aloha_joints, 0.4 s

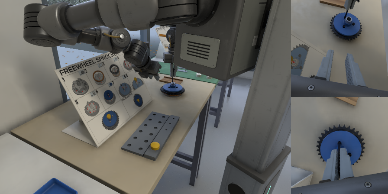R joints 99 17 -126 116 -56 -6 -142, 435 -153 980, 0 1 -100, -56 -83 -1, 5. L joints 79 35 -112 136 -24 -39 -91, 374 38 1030, 24 -66 -71, -94 -34 0, 24. Torso joints 872. Base. Camera -264 600 1358, 70 -56 -45, -63 -78 0
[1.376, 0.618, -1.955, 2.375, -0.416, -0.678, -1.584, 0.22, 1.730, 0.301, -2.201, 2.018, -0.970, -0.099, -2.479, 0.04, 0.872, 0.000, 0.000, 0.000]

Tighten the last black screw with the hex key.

[1.376, 0.618, -1.955, 2.374, -0.416, -0.678, -1.584, 0.22, 1.714, 0.300, -2.201, 2.010, -0.970, -0.109, -2.440, 0.00, 0.872, 0.000, 0.000, 0.000]
